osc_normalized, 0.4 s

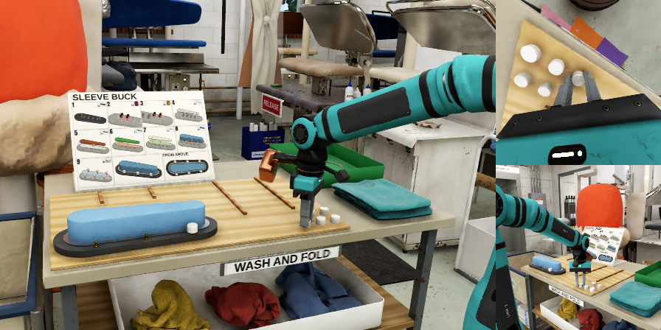R 504 -104 26, 0 0 -100, -25 97 0, 23. Base. Camera -37 863 490, 58 -76 -29, -79 -61 4

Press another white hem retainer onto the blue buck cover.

[0.025, 0.020, 0.114, 0.001, 0.005, -0.028, 0.72, 0.000, 0.000, 0.000]
